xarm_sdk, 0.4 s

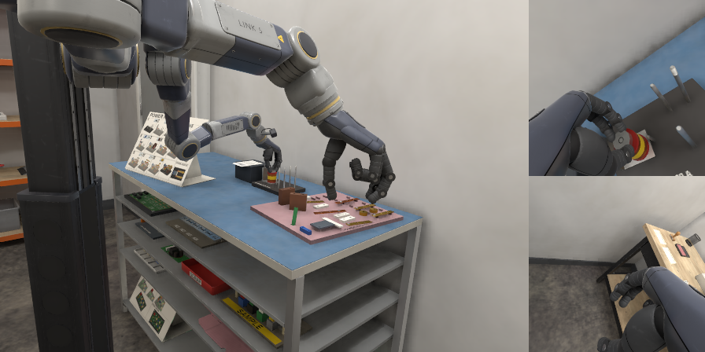R 493 -240 257, 1 0 -100, 100 0 1, 49, tips 15 14 125, 24 79 126, 6 78 125, -10 40 67, -22 40 60. L 381 664 78, 1 1 -100, -71 -70 -2, 16, tips 21 -32 124, 24 -65 125, 4 -61 125, -10 -43 56, -23 -42 51. Base. Camera 344 -817 428, 1 97 -25, 100 0 4
right.set_servo_cartesian([492.5, -240.2, 257.0, 179.7, 0.3, 90.0])
right.set_gripper_position(435)
right.move_thumb(15.0, 14.4, 124.5)
right.move_index(23.9, 78.7, 125.6)
right.move_middle(5.9, 78.4, 125.4)
right.move_ring(-10.1, 39.7, 66.6)
right.move_little(-21.8, 39.6, 59.7)
left.set_servo_cartesian([381.2, 664.1, 77.8, -179.0, 0.1, -45.5])
left.set_gripper_position(140)
left.move_thumb(21.3, -32.5, 123.6)
left.move_index(23.6, -65.4, 125.0)
left.move_middle(4.1, -61.3, 124.6)
left.move_ring(-9.8, -42.7, 55.8)
left.move_little(-22.6, -41.7, 50.8)
base.move(0.0, 0.0, 0.0)

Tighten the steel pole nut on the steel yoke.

right.set_servo_cartesian([492.8, -240.2, 256.8, 179.7, 0.3, 90.0])
right.move_thumb(15.1, 14.2, 124.5)
right.move_middle(5.8, 77.5, 125.4)
right.move_ring(-10.3, 39.9, 66.4)
right.move_little(-21.7, 39.6, 59.1)
left.set_servo_cartesian([382.4, 663.3, 77.0, -179.1, 0.2, -48.6])
left.set_gripper_position(0)
left.move_thumb(15.7, -62.4, 110.1)
left.move_index(21.3, -48.6, 119.1)
left.move_middle(5.2, -48.6, 118.9)
left.move_ring(-10.5, -42.3, 56.1)
left.move_little(-21.4, -41.8, 50.7)
base.move(0.0, 0.1, 0.0)
